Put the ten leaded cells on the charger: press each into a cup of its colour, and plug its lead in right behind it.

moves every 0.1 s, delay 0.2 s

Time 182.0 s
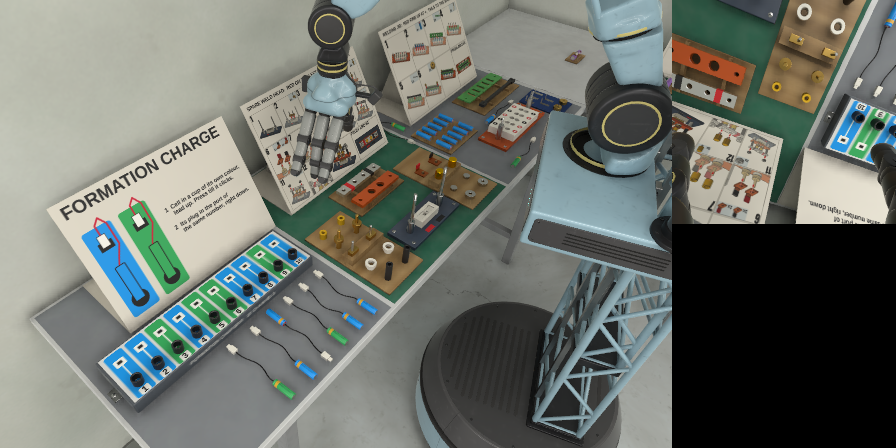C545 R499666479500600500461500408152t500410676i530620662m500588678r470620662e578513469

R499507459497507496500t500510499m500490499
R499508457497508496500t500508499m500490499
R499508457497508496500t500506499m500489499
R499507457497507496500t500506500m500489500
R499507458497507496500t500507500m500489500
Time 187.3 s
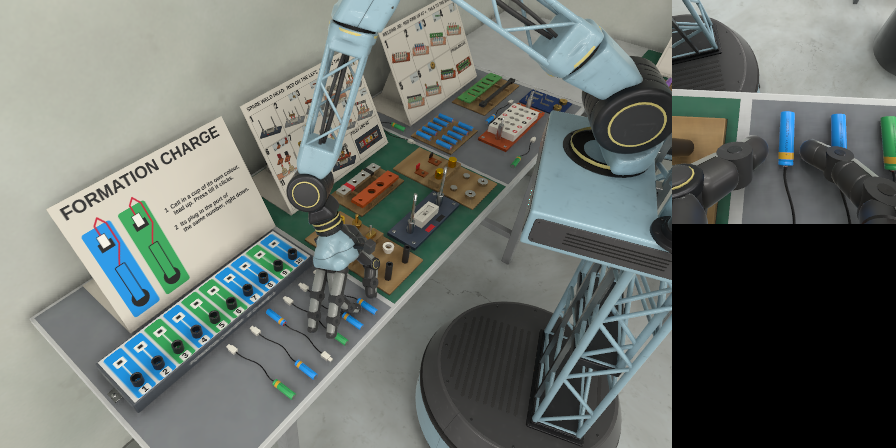C545 R516723420540586467435501424027t500474675i530624657m500524678r470624657e528558468

Rt500500501m500499500
R500502500t500504500m500496500
hold
R500501500t500505500m500496500
Rm500496500
Rt500505500m500496500
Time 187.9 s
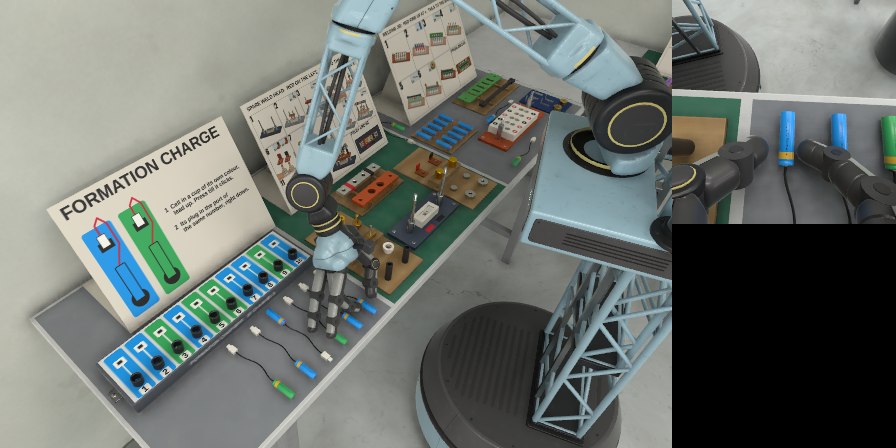C545 R516723420540586467435501424022t500475676i530624657m500521678r470624657e529558468

Rt500505500m500496500
Rt500505500m500495500
Rt500505500m500495500
Rt500505500m500495500
Rt500505500m500495500
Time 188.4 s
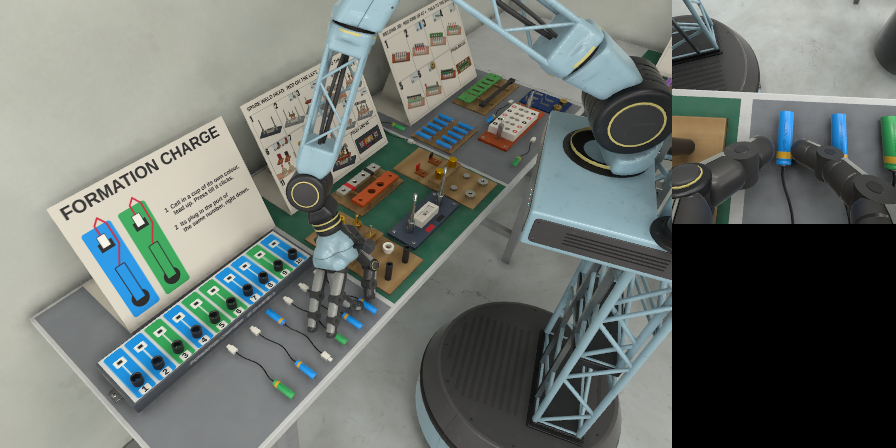C545 R516723420540586467435501424011t500480676i530624657m500515678r470624657e529558468

Rt500505500m500495500
Rt500503499m500496499
R500500499t500505497i500497503m500493496r500497503
R500497499t500507497i500495505m500491496r500495505
R500490500i500494505r500494505
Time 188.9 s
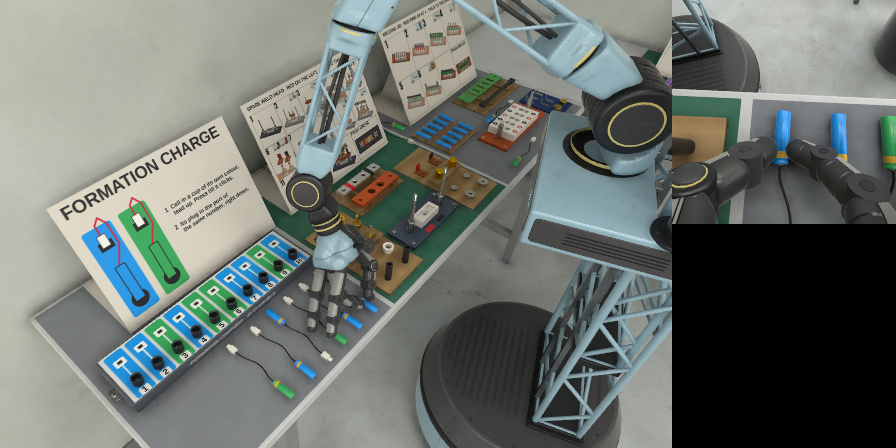C545 R516723420540586467435501424006t500482676i530624657m500511678r470624657e529558468

R499483502i500497503r500497503
R498478502i500498502m500496499r500498502
R497474502t500504499i500500499m500495498r500500499
R496472502t500499501i500508493m500502502r500508493
R497474502t500502501m500500502e513482497
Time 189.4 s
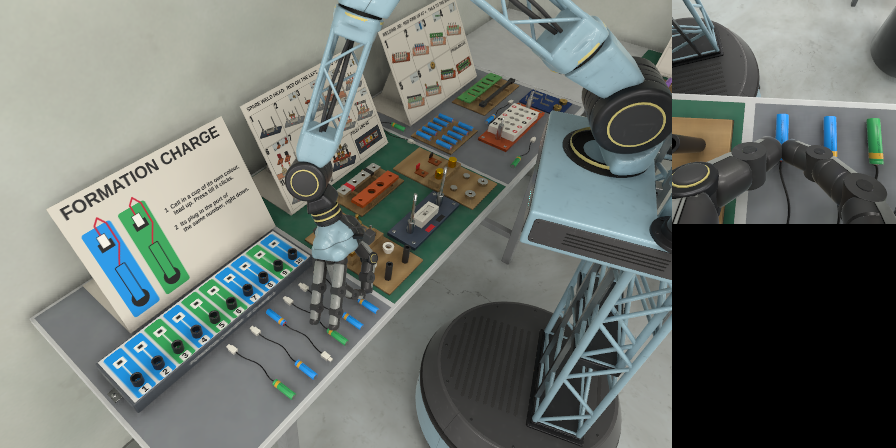C545 R515714420539586467435500424000t500486675i530617664m500506676r470617664e534551469

R497481501t500503501e510487497
R499489500e506493499
R499495501m500498499e502497500
Rt500508497i500498501m500487494r500498501
Rt500515492i500495504m500476487r500495504
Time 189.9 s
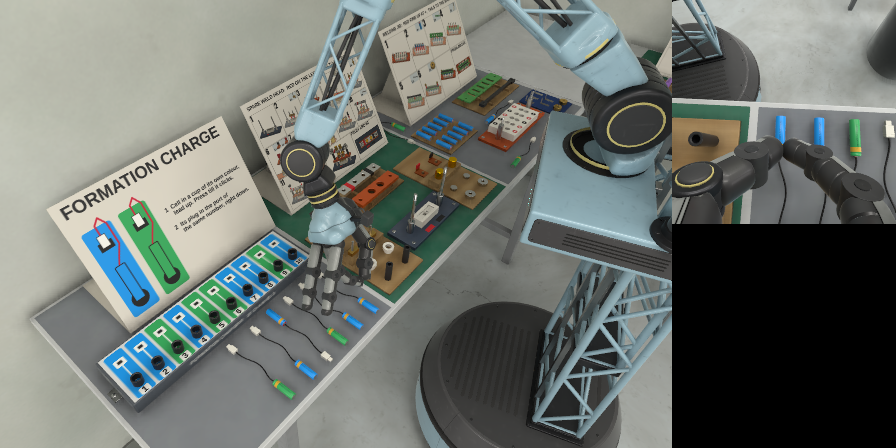C545 R514705421539586467435500424000t500487676i530625657m500508679r470625657e539544468

Rt500521489i500493506m500468481r500493506
Ri500492506r500492506
Rt500519490i500492506m500470482r500492506
R501500499i500492506r500492506
Ri500492505r500492505
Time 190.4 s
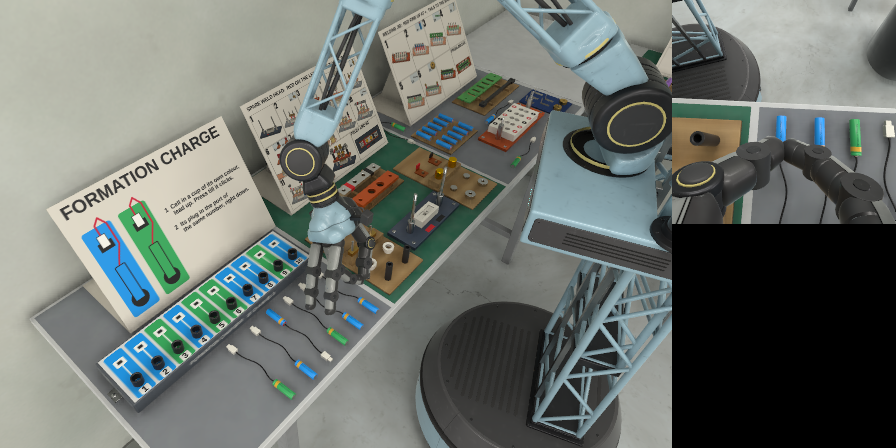C545 R514705421539586467435500424000t500489675i530615665m500506678r470615665e538544468

Ri500492505r500492505
Ri500492505r500492505
Ri500492505r500492505
Ri500492505r500492505
R500499500501500502500i500494503r500494503
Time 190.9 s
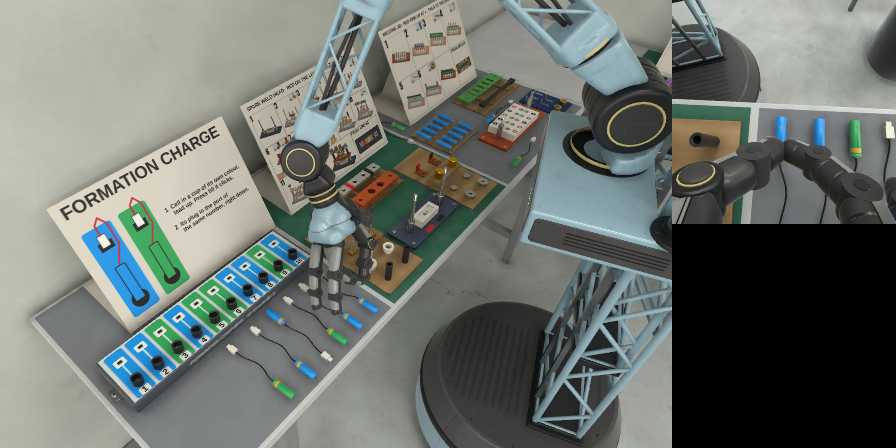C545 R514705421539586467435500424000t500489675i530604672m500506678r470604672e538544468

R501497499503500504500
R502495498507500508500i500498501r500498501
R503493498510500511500i500497501r500497501
R505492497511500513500
R504492497511500514500
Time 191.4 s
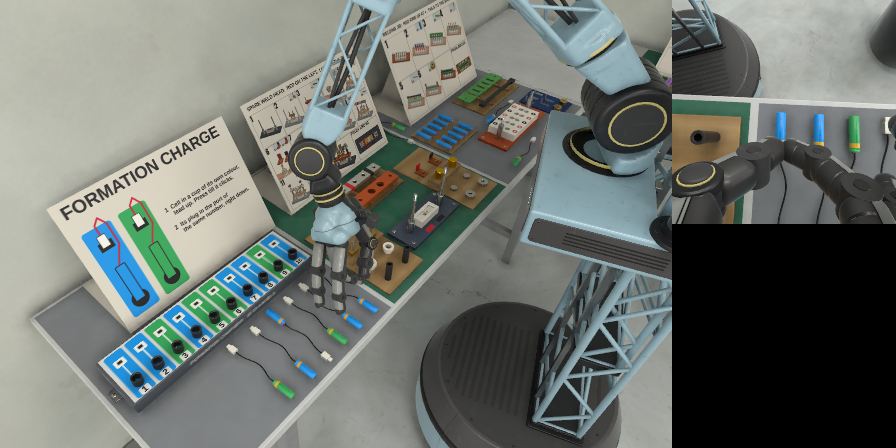C545 R515703420530592475435500424000t500489675i530597676m500506678r470597676e544538461

R503494498510500512500
R503496498507500508500
R502498499504499504500
hold
hold
